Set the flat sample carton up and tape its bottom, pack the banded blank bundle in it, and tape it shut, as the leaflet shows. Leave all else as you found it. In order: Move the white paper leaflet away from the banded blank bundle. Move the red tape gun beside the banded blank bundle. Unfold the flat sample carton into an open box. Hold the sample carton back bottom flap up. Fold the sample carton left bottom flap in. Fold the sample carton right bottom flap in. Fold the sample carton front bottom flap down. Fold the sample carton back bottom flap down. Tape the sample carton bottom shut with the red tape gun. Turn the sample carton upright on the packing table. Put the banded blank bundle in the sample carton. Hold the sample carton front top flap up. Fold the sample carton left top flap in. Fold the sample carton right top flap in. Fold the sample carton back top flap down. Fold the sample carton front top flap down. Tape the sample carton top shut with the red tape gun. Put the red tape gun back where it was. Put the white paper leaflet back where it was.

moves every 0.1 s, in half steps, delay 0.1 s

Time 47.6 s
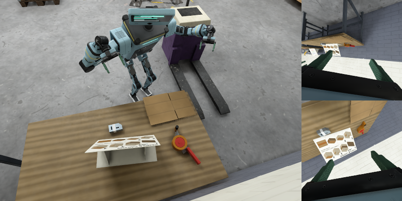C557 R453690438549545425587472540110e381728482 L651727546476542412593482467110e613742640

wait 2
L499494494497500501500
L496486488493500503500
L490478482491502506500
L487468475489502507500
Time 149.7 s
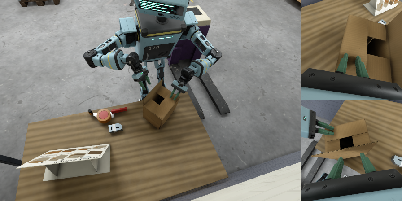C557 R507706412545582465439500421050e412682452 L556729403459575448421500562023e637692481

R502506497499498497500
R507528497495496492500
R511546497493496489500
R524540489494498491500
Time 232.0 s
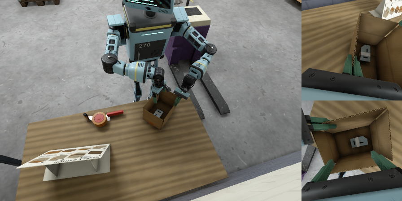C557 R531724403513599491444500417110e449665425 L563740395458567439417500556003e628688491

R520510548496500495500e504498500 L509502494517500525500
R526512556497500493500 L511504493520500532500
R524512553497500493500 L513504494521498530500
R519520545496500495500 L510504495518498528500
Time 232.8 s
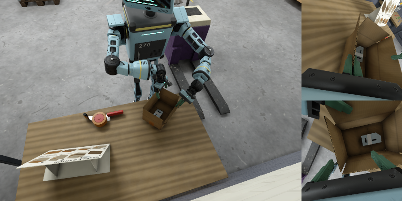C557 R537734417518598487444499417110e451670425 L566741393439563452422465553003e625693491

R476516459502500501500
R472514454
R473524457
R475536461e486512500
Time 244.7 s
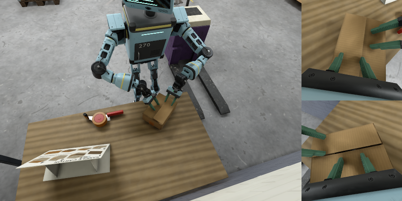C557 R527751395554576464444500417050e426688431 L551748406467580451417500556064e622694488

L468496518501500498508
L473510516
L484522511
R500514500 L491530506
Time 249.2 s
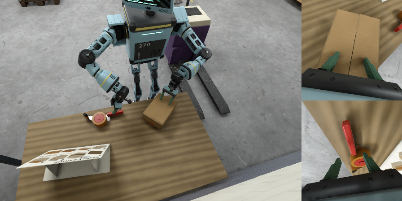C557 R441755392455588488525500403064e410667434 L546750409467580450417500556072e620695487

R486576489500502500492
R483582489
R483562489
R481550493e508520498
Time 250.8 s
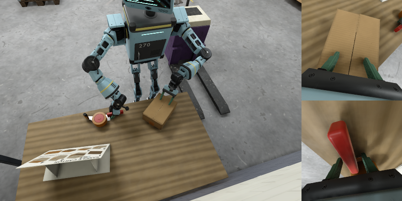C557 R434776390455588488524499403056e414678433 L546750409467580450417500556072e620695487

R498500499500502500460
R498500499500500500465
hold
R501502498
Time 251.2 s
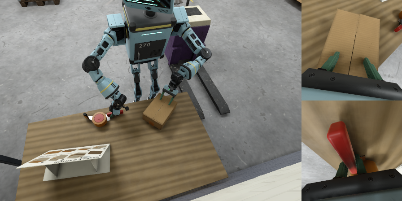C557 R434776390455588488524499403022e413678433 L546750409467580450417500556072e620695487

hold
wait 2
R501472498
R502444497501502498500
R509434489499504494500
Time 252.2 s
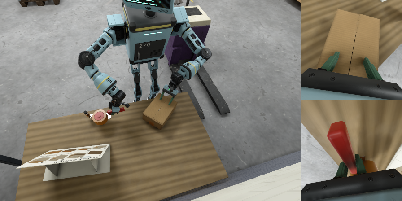C557 R442759386470595490516495401022e408670435 L546750409467580450417500556072e620695487

R556458467496516469500e500488500
R554458468496516469500e500492500
R554460468496516469500e500494500
R554460468496516469500e500494500
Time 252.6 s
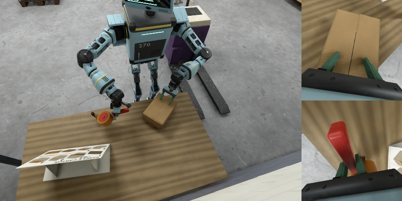C557 R454750379494599490501490401022e407668435 L546750409467580450417500556072e620695487

R554458468496516469500e501496498
R554456468496516469500e501496498
R554456468497516467500e504498498
R556454467495516466500
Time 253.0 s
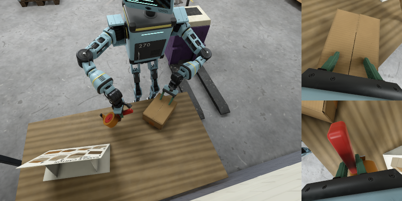C557 R466741372518597487486489402022e408668435 L546750409467580450417500556072e620695487

R555456466496516469500
R554458468496516469500
R553454465497516467500
R552454466497516467500
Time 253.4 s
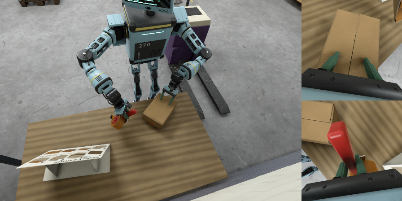C557 R478732365540589481472492404022e409669435 L546750409467580450417500556072e620695487

R555454466496516469500
R554454468496516469500
R552452466495516466500e508502495
R550454465497516467500
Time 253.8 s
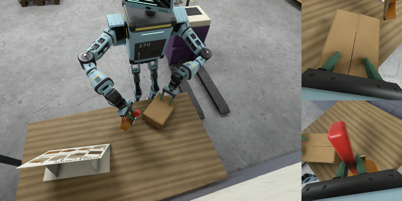C557 R489722358559576472459498409022e411671434 L546750409467580450417500556072e620695487

R551452464497516467500
R551452464497516467500
R550452465497518467500
R550452465495518466500
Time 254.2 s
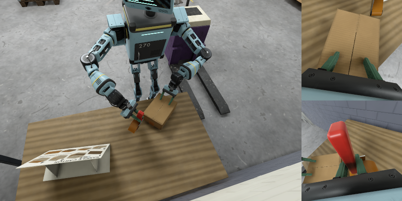C557 R500712350572559462449508414022e415674432 L546750409467580450417500556072e620695487

R546454468496516469500
R527472479498508480500
hold
hold
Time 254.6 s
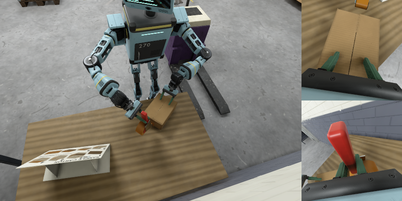C557 R507705346577546456445514418022e418676431 L546750409467580450417500556072e620695487

hold
R511542512e501510503
R523578524e502524504
R524568529e501520503
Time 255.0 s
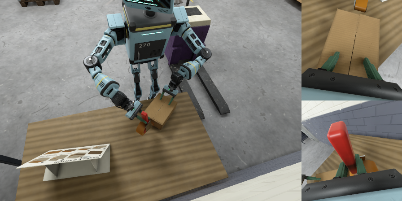C557 R509713349577546456445514418022e418679431 L546750409467580450417500556072e620695487

R517528525e494502501
R516504524e493488500
R515506526e496486500
R509502515e497490501
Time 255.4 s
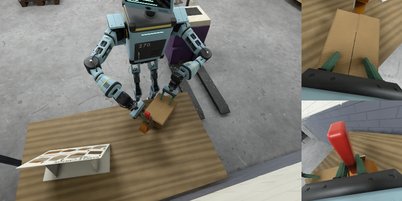C557 R512717354576546455445511417022e417677431 L546750409467580450417500556072e620695487

R506500509507500497500
hold
hold
R504484505
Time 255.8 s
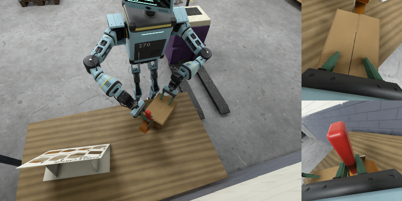C557 R513717354576546455444511418022e417676431 L546750409467580450417500556072e620695487

R503468502
R502458501
R500462500507500497500
R500466500
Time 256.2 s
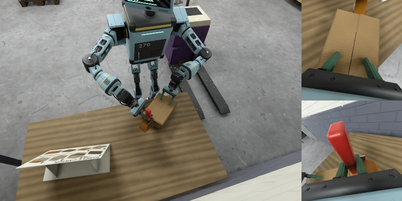C557 R512710354576546455445512418022e417673431 L546750409467580450417500556072e620695487

R502472501
R504476505501500498500
R508476510
R509486513500500500500
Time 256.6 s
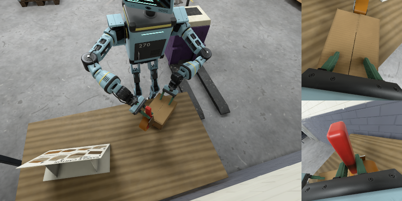C557 R513704355576546455445511418022e416670431 L546750409467580450417500556072e620695487

R510496514
R509500515
R511500516503500499500
hold
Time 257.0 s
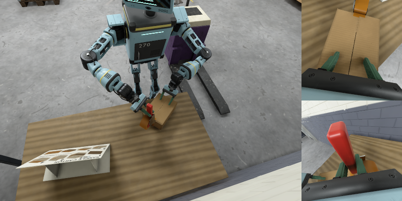C557 R514703357575546453444507417022e415666432 L546750409467580450417500556072e620695487

hold
hold
R511506516508500498500
R519508526506500499500
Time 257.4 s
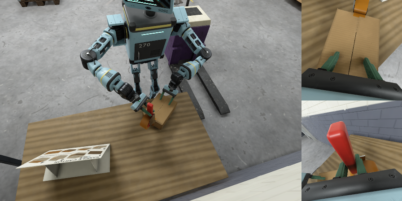C557 R515703357575546452444506417022e415665431 L546750409467580450417500556072e620695487

R527510540503500502500
R532508551502500504500
R537510558500498504500e501512498
R541510563500498504500e501534498
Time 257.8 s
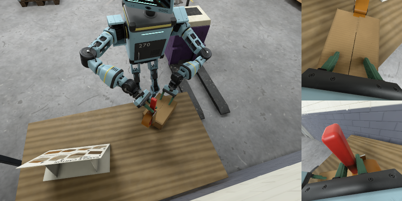C557 R521702365573545449444497417024e416663431 L546750409467580450417500556072e620695487

R543510567502500504500e507532497
R542508564502500504500e513522494
R534506552503498502500e510514495
Re507506497
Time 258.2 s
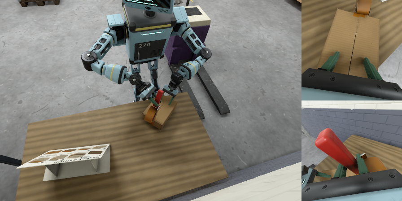C557 R528702376570546445444488418029e417669431 L546750409467580450417500556072e620695487

R507506511
hold
hold
hold
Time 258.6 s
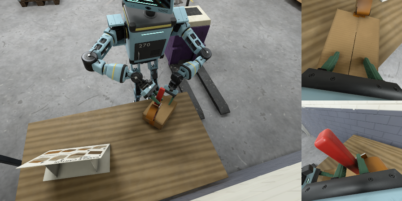C557 R529701377571546446444489418029e417668431 L546750409467580450417500556072e620695487

hold
L500498500
L500480500503502499497
L505470496501510498500
L512476496501520498495
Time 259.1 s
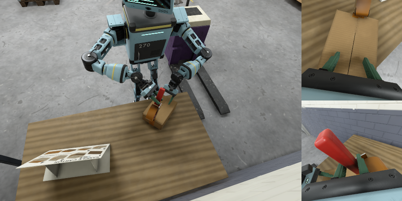C557 R529701377571546446444490418029e417668431 L545747409466581452419500559069e621693486

L517490496501530498500
L518498495500534500495
L518500495500534500500
L517500496501534498496
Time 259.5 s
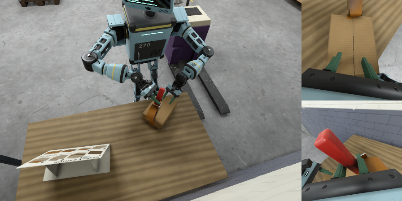C557 R529701377571546446444490418029e417668431 L549745408456581462435501576059e622690487

L517500496501536498500
L518500495501536498495
L517502496501534498500
L518502497500536500495
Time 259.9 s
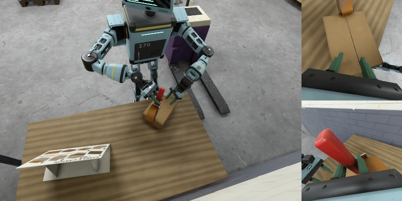C557 R529701377571546446444490418029e417668431 L553745407449582475457501590050e621690486

L519500496500536500500
L519500496501536498495
L518500497501534498500e479492480
L518500497501534498496
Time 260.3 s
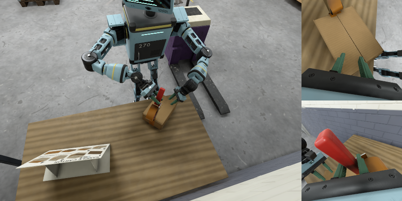C557 R529701377571546446444490418029e417668431 L557745407444582490482500598040e617690482

L518504497501534498500
L515508498500532500500
L511516497500520500500
L506526499
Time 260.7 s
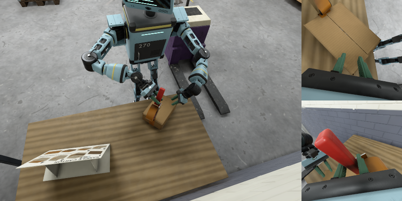C557 R529701377571546446444490418029e417668431 L560746406444583502503500600036e611690478

L503532499
L503532499
L501520498
hold
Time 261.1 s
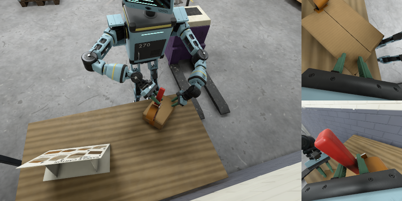C557 R529701378571546446444489418029e417668431 L560750406443582502504500600036e610692478

hold
R509512513506500499500 L500516500
R517512525502500501500
R528510539498500503500 L500518500
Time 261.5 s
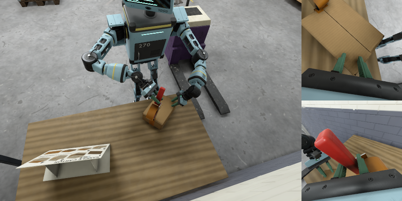C557 R530701380571545445445487418028e418669430 L560750406443582502504500600036e610692478

R534514547493500507500
R537518554491500511500e535512489
R539522558490500512500e541510488
R541522559488500511500e548512488
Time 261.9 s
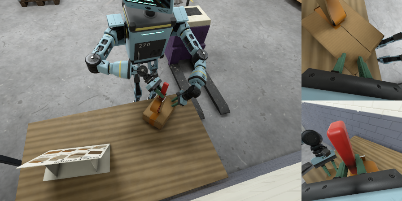C557 R538701391567544440446475420022e425671428 L560750406443582502504500600036e610692478

R541522559488500511500e552514488
R539522558490500512500e557512489
R541524559490500512500e563512490
R539526558489500510500e566512492
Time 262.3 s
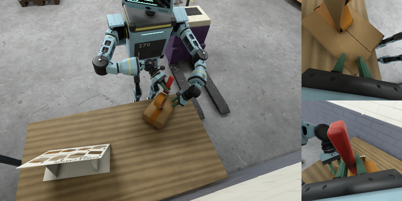C557 R546702404563541434449459425022e437673426 L560750406443582502504500600036e610693478

R539528558489500510500
R539530558491500511500
R539532558491500511500
R539534558491500511500
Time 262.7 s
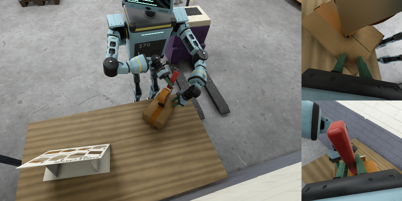C557 R555705417559537429453444432022e453675425 L560750406443582502504500600036e610693478

R540534556491502511500e580516512
R540532556491502511500e581514518
R540530556492500509500e577516520
R539530558492500509500e575518524
